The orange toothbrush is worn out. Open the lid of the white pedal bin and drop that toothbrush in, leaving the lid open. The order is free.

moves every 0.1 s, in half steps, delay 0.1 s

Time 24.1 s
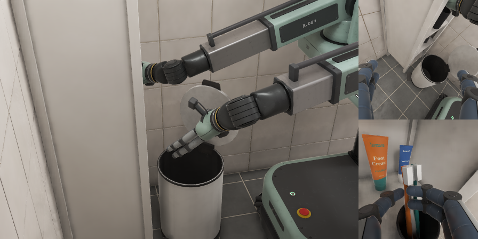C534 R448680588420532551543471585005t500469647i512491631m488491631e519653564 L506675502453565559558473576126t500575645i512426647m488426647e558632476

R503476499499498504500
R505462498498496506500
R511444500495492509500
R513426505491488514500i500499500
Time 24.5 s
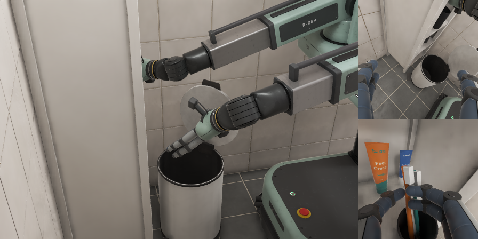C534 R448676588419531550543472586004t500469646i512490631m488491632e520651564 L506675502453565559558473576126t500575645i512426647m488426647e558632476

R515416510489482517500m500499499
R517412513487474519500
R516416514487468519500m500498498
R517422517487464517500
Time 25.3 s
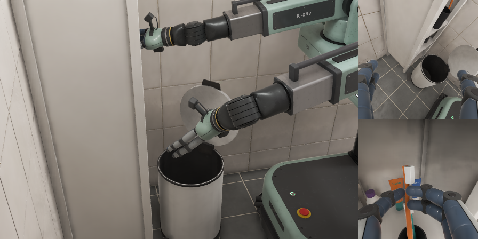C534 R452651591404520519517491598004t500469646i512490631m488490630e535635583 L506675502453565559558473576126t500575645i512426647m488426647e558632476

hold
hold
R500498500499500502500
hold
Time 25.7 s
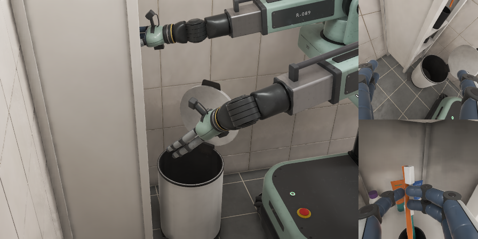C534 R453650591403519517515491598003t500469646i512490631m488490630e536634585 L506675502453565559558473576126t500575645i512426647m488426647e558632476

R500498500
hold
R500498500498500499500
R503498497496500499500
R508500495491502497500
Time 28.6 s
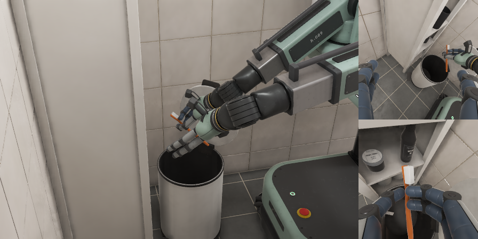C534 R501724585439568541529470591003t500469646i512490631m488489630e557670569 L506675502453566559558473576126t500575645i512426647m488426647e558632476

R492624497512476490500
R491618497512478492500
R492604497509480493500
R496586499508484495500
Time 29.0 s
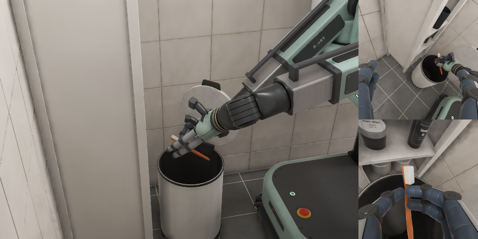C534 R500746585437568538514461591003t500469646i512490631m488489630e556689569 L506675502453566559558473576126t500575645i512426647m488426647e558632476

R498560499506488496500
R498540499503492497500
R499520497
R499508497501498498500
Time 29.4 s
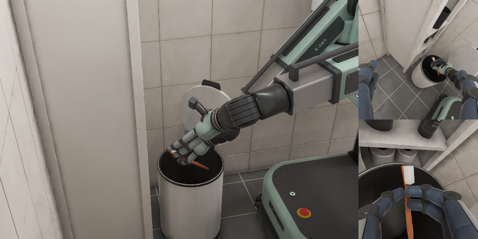C534 R499759585436568536505457590003t500469646i512490631m488489630e555700569 L506675502453565559558473576126t500575645i512426647m488426647e558632476

hold
R500498500
hold
hold
R500494500t500502499i500500501m500500501
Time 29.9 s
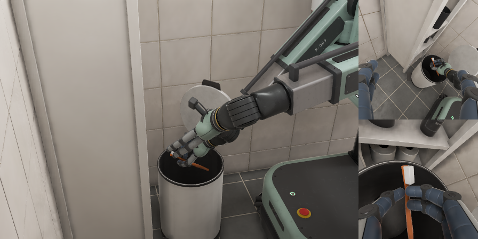C534 R499760584436568536504457590003t500469646i512490631m488489630e555701569 L506675502453565559558473576126t500575645i512426647m488426647e558632476

R499490497t500499500i500499500m500499500
R501484496t500498501i500502500m500502500
R502478494t500496502i500504500m500504500
R505466491t500487505i500522508m500521508
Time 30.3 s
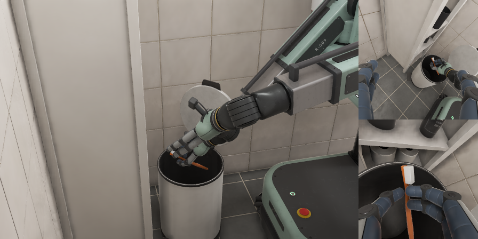C534 R499758584436568536504457590006t500467647i512491631m488490631e555700569 L506675502453565559558473576126t500575645i512426647m488426647e558632476

R506454489t500474503i500541515m500541515
R506436485t500473500i500549515m500550515
R504422482499500502500t500474496i500540510m500541510
R506408477t500482495i500531502m500533502
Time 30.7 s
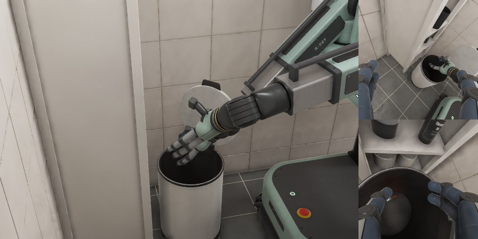C534 R500750582436568536504457590072t500442650i512531646m488531646e556694568 L506675502453565559558473576126t500575645i512426647m488426647e558632476

R507400470i500520499m500520499
R508402473t500498498m500512499
R508412477t500503499
R508432484t500507500i500503500m500503500
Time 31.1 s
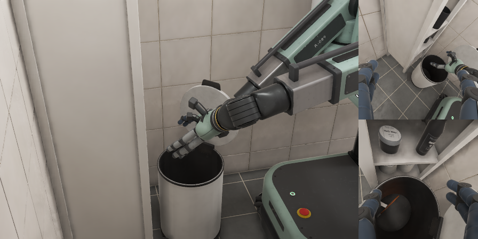C534 R501734577436568535504457590110t500429646i512556647m488556647e558679565 L506675502453565559558473576126t500575645i512426647m488426647e558632476

R507452488t500508499
R503474492t500509500
R501488496
Rt500503500
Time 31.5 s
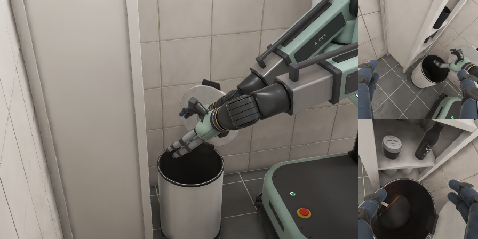C534 R503726575436568535504457590102t500439646i512558647m488558647e560671563 L506675502453565559558473576126t500575645i512426647m488426647e558632476

hold
hold
hold
hold
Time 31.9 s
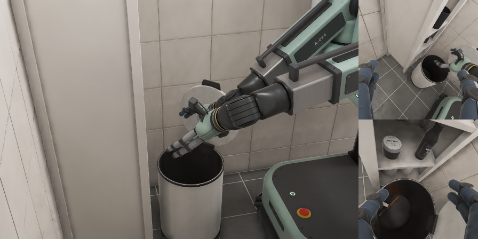C534 R503726575436568536504457590100t500441646i512558647m488558647e560671563 L506675502453565559558473576126t500575645i512426647m488426647e558632476

hold
hold
hold
hold
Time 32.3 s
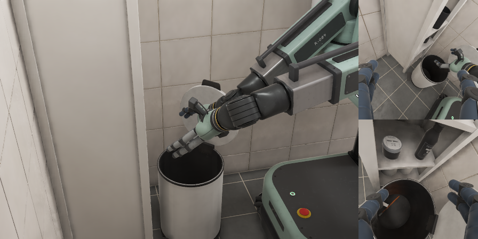C534 R503726575436568536504457590100t500441646i512558647m488558647e560671563 L506675502453565559558473576126t500575645i512426647m488426647e558632476

done
